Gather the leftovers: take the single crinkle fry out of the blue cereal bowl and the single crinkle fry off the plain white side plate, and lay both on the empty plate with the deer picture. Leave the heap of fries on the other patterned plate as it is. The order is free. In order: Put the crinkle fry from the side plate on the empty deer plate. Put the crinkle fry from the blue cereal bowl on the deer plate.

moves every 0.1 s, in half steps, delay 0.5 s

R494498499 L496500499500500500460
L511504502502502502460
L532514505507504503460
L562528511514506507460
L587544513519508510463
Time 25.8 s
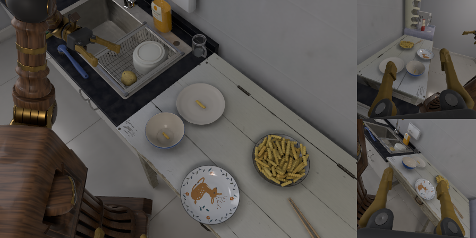C560 R460680276521528594596479485100e397659165 L437674406584516448457461419100e404608390

L602560516526510515500e598534480
L606572517530512516500e606542478
L604580518535514519500e607550476
L602584518535516519500e603554475
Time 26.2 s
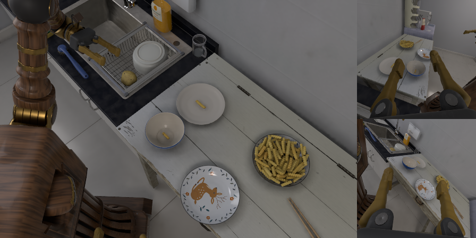C560 R460680276521528593596479484100e397659166 L442676407582519446455463419041e406609390

L600588517537516520500e602558471
L598590517537516520500e600564470
L596594517539516520500e597568466
L592596516539516520500e593576465
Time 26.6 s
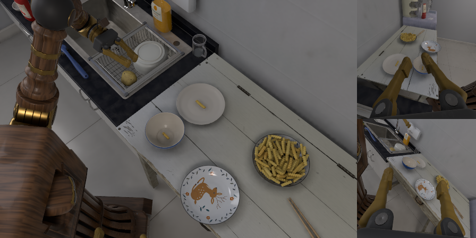C560 R460681276521528593596479484100e397659166 L459687410576534445452471417024e420614389

L590596517539514520500e589582466
L589598515537514520500e585588467
L587600513535514519500e579592470
L585600512533514517500e574598475
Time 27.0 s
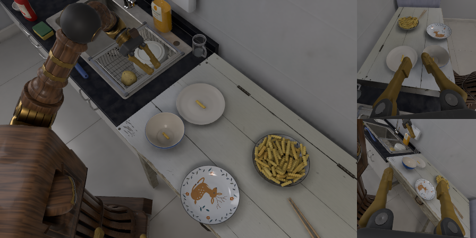C560 R460680276521528593596479484100e397659166 L474700412567551446447481417024e430620386

L576596510528510514500e565598479
L567586506523508509500
L549570501516504507500
L534554496
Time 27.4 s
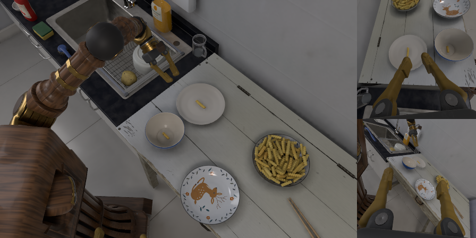C560 R460680276521528593596479484100e397659166 L491718415553571454440493420024e446634381

L520534496
hold
hold
hold
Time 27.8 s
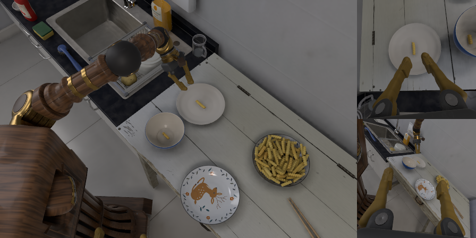C560 R460681276521528593596479484100e397659166 L503733416545580460436498423024e453646379

hold
hold
hold
L494496499
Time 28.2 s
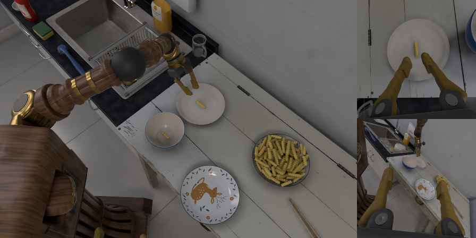C560 R460680276521528593596479484100e397659166 L506737416545581462436499423024e455649379

hold
hold
L494498501
hold
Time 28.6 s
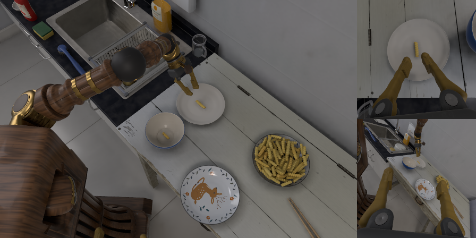C560 R460680276521528593596479485100e397659166 L506737416545581462436499423024e455649379

hold
L498502498
L510514488
L525532476
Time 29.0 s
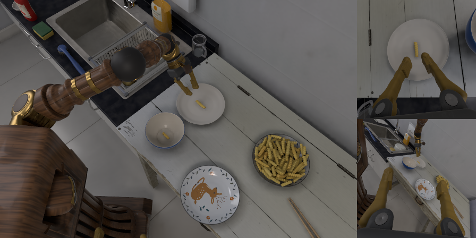C560 R460680276521528593596479485100e397659166 L505737416545581462436499423024e455649378

L536546467e526560486
L538552467502502498500e525564484
L532552470
L525546476
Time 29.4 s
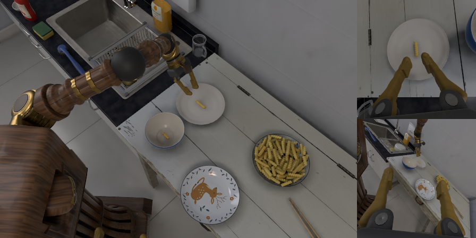C560 R460680276521528593596479485100e397659166 L505737416545581462436499423024e455649379

L517538484
L510528490
hold
hold
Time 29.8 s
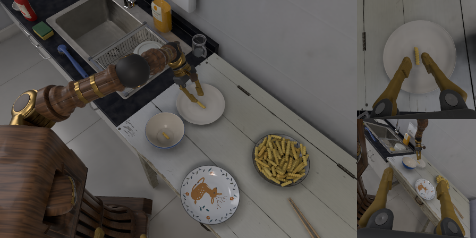C560 R460681276521528593596479484100e397659166 L512746410545581462435500424024e458655376

L498504498
hold
hold
L498504498500500500490
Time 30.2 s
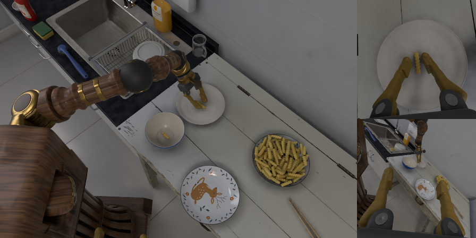C560 R460680276521528593596479485100e397659166 L515751408545581462435500424024e459659376

L498504498500500500490
L498504498500500500490
L498502500500498500494
hold
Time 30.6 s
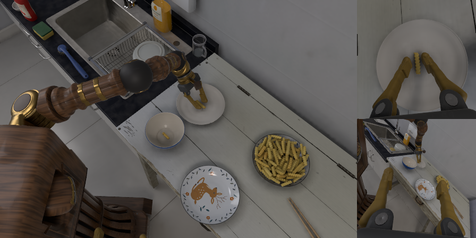C560 R460680276521528593596479485100e397659166 L515751408545581462435500424024e459659376

hold
L496502501
hold
hold
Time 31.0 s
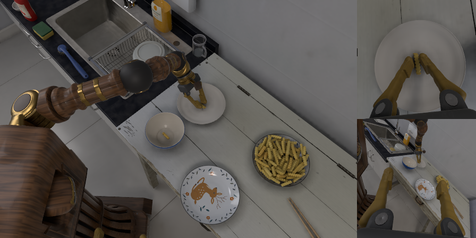C560 R460680276521528594596479485100e397659166 L515751408545581462435500424011e459659376

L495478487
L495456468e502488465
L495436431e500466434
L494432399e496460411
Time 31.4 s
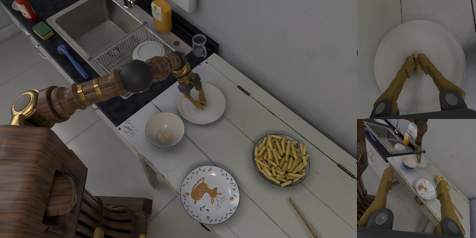C560 R460680276521528593596479485100e397659166 L515751408545581462436500423009e459659376

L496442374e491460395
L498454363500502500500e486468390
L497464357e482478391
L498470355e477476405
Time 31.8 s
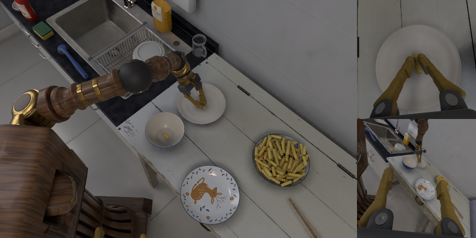C560 R460680276521528593596479485100e397659166 L515746404546581462436500423009e458655371

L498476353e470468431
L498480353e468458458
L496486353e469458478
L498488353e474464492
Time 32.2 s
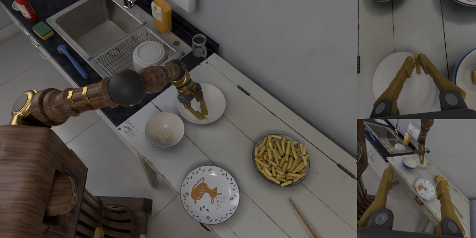C560 R460681276521528593596479485100e397659166 L515739385546581463436501423010e456647358

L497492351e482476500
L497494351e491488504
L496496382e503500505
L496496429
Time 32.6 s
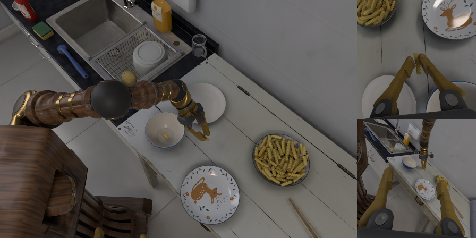C560 R460680276521528594596479485100e397659166 L515735361546581463436501423010e449638344

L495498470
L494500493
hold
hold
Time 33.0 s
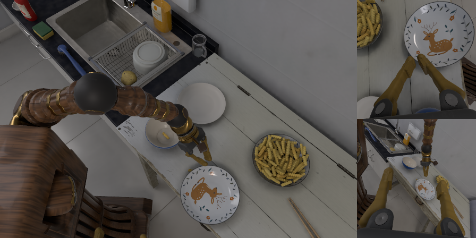C560 R460680276521528594596479485100e397659166 L516734335545581463436501424007e442629342

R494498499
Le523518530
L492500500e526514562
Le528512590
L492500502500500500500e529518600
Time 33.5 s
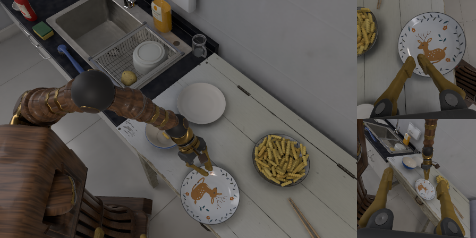C560 R460681276521528593596479485100e397659166 L516734331545581462435500424007e442628342

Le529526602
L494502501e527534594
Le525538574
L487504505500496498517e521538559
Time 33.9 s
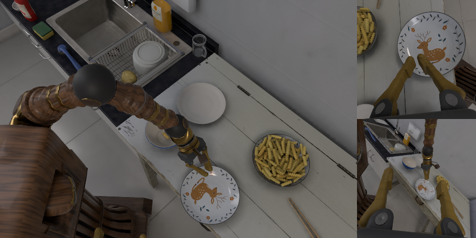C560 R460681276521528593596479485100e397659166 L516734331545581462435500424007e443627350

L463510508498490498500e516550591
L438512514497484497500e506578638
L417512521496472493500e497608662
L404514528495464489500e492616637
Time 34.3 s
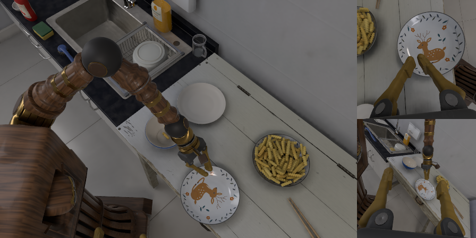C560 R460681276521528594596479485100e397659165 L516734331544581462435500424007e444628366

L399518527495458487500
L401522526493456485500
L407526525493458487500
L417530523493466489500
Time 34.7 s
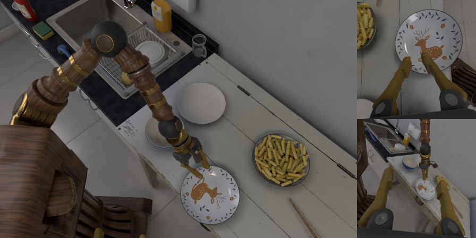C560 R460681276521528594596479485100e397659166 L509736332549580465441500419024e443639396

L432526517496476493500
L449522511
hold
L484506503500498500500
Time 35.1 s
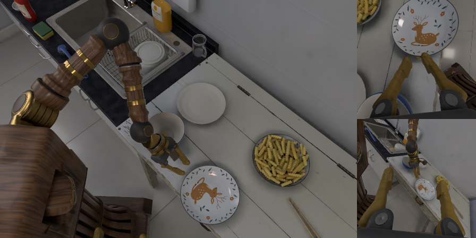C560 R460681276521528594596479485100e397659166 L495739336560576474459501409024e440652409

hold
hold
hold
hold
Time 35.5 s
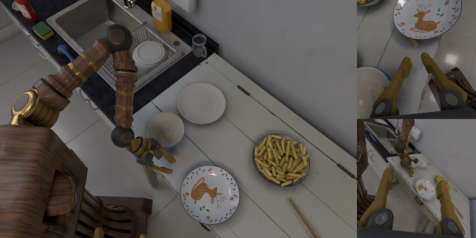C560 R460681276521528593596479485100e397659166 L484743339566573481472500404024e441662413

hold
hold
L496502499
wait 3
L519504504502492508500
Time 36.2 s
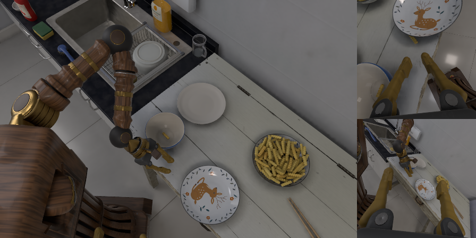C560 R460681276521528593596479485100e397659166 L483743339566573481472500404024e441662413

L540510505504484518500
L559518507505478523500
L559524505506478525500
L550524503504482520500
L540520497
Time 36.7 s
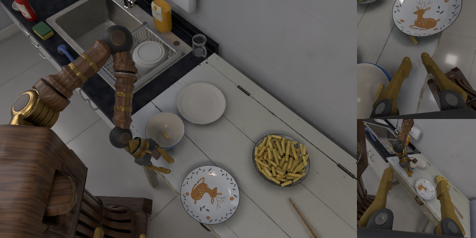C560 R460681276521528593596479485100e397659166 L484744339565573481473500404024e441662413

L528514490
L521508485
L518502482
L518498482
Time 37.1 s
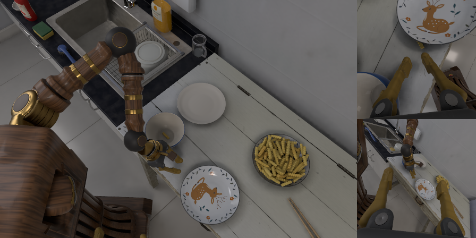C560 R460681276521528593596479484100e397659166 L493747340558581490483500401024e445659408

L518498480
L516498480
L515498482
L511498485
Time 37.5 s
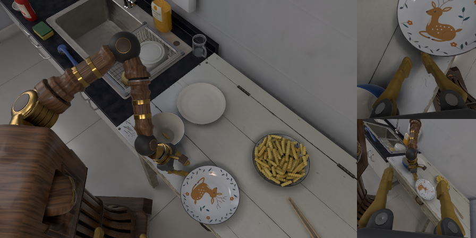C560 R460681276521528593596479484100e397659166 L499749338555583493486500401023e449659402

L508500490
L505500495
hold
hold
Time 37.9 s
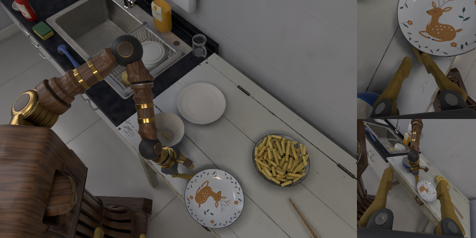C560 R460681276521528593596479484100e397659166 L502749335555583493486500401024e451658398

hold
L496506501
L498514500
L500520500
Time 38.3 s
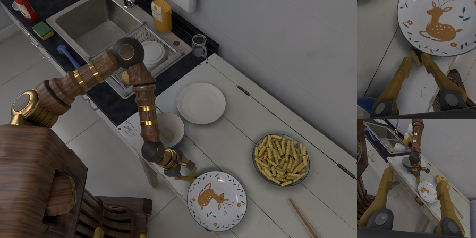C560 R460681276521528593596479485100e397659166 L504749334555583492486500401024e452658397

L502520500
L502516500
L500512500
L500508500
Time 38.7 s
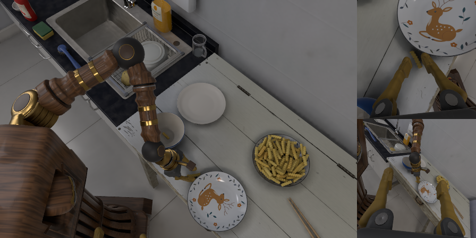C560 R460681276521528593596479485100e397659166 L504749334555583492486500401024e452659397

hold
hold
hold
L498504500500500500490
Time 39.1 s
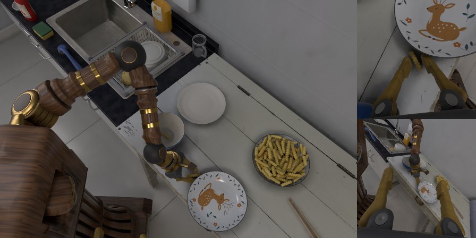C560 R460681276521528593596479485100e397659166 L505753333555583492486500401023e453661396

L498504500500500500490
L498504502500500500488
hold
L496502501500500500497
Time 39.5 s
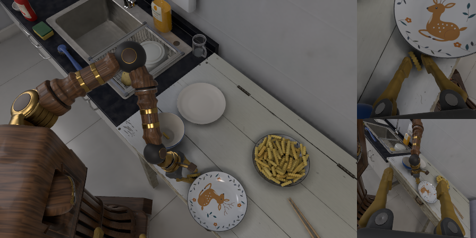C560 R460680276521528593596479485100e397659166 L505753333555583492486500401023e453661396

hold
L496502501
hold
hold
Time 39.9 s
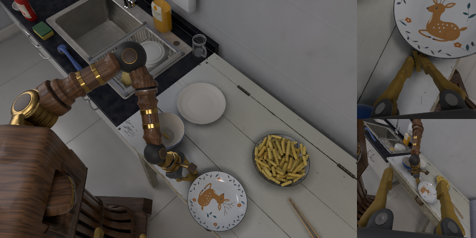C560 R460681276521528593596479485100e397659166 L505753333555583492486500401009e453661396

L488488511
L480468519
L478434519
L483410506
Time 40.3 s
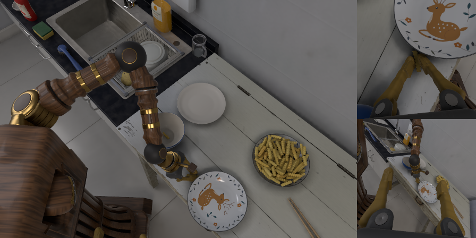C560 R460681276521528593596479485100e397659166 L505753333556583492486500401008e453662396

L506406474500506500500
L532418442500514498500
L553442416499522496500
L564464402499528494500
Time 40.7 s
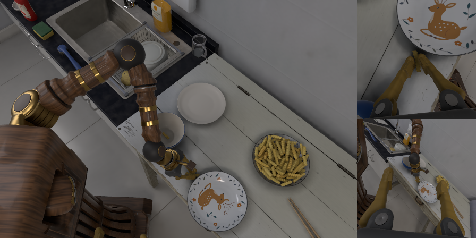C560 R460681276521528594596479485100e397659166 L503749335556583492486500401008e450659399

L568486399498530492500
L568502399498530492500
L560516411498526492500
L548524424499520494500
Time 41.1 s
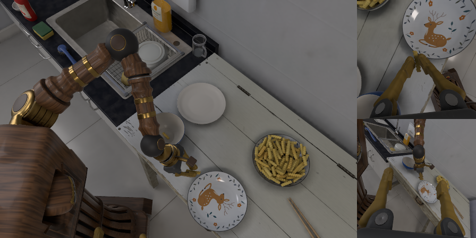C560 R460681276521528593596479484100e397659166 L507736329556582489480500402008e449650395

L531528448
L517528465498506498500
L507520484
hold
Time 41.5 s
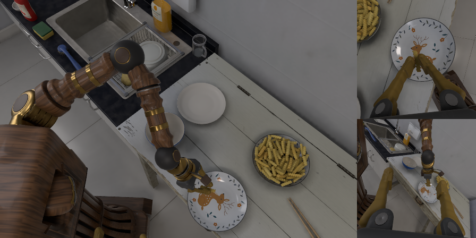C560 R460681276521528593596479484100e397659166 L517734314556581480466500406008e453650386

L496504499
hold
hold
hold
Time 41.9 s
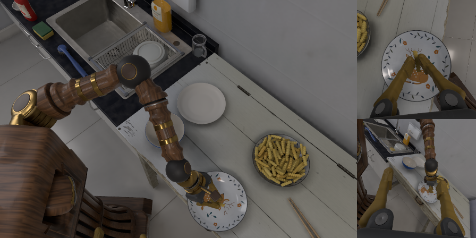C560 R460681276521528593596479484100e397659166 L524739305556579476460500408008e458656376

L487518505
L483538506
L484552503502502498500
L492554502
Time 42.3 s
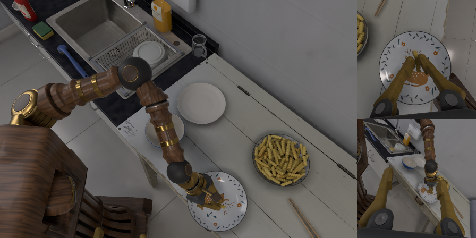C560 R460681276521528593596479485100e397659166 L524739305556579475460500409008e458656376

L498544498
L500534498500500500500
L498520498
hold
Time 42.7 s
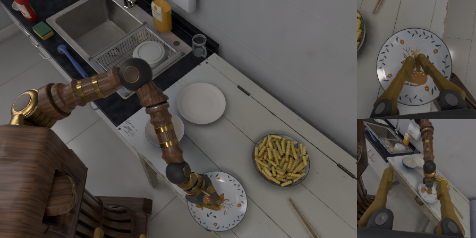C560 R460681276521528593596479485100e397659166 L523743305556579475459500409008e459657376

hold
hold
L494500501500500500509
hold
